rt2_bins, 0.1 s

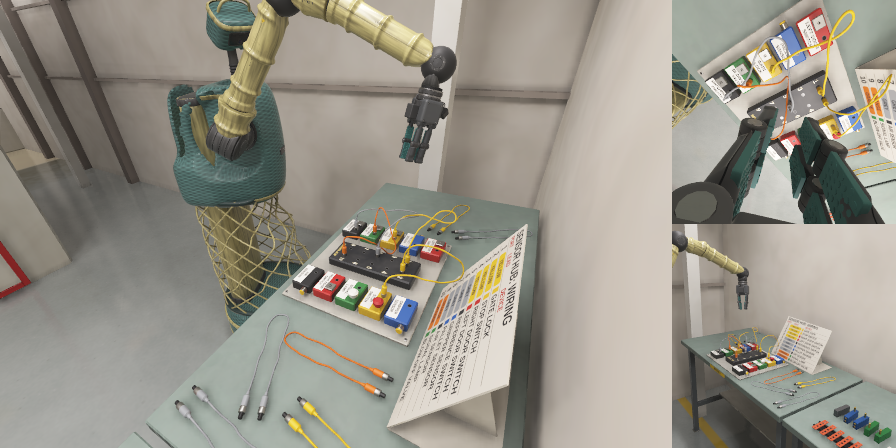R 738 -434 1201, -22 -18 -96, 40 -91 8, 25. Base. Camera 675 -1313 1510, -16 84 -52, 99 16 -5

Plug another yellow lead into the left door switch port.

0 141 139 123 123 140 135 198 128 128 128
